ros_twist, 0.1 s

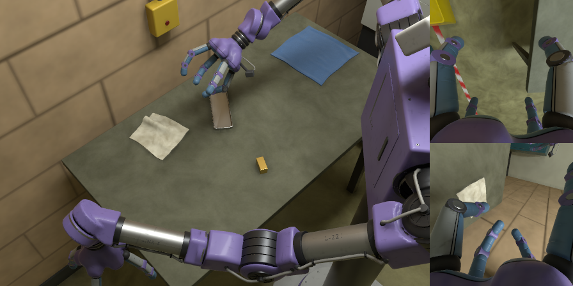R 598 -343 225, 67 57 -48, 66 -15 74, 80, tips 0 -50 179, 146 0 157, 0 50 179, -5 0 170. L 736 258 92, 0 0 -100, 0 -100 0, 195, tips 0 110 179, 110 0 179, 0 -110 179, -110 0 179. Camera 365 681 1244, 11 -61 -79, -99 -14 -3

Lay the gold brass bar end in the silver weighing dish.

right_twist: {linear: {x: 0.000, y: 0.019, z: -0.015}, angular: {x: 0.17, y: -0.27, z: -0.57}}
right_gripper: {position: 0.080}
right_thumb: {thumb_x: 0.000, thumb_y: 0.000, thumb_z: 0.000}
right_index: {index_x: 0.000, index_y: 0.000, index_z: 0.000}
right_middle: {middle_x: 0.000, middle_y: 0.000, middle_z: 0.000}
right_ring: {ring_x: 0.034, ring_y: 0.000, ring_z: -0.020}
left_twist: {linear: {x: 0.000, y: 0.000, z: 0.000}, angular: {x: 0.00, y: 0.00, z: 0.00}}
left_gripper: {position: 0.195}
left_thumb: {thumb_x: 0.000, thumb_y: 0.000, thumb_z: 0.000}
left_index: {index_x: 0.000, index_y: 0.000, index_z: 0.000}
left_middle: {middle_x: 0.000, middle_y: 0.000, middle_z: 0.000}
left_ring: {ring_x: 0.000, ring_y: 0.000, ring_z: 0.000}
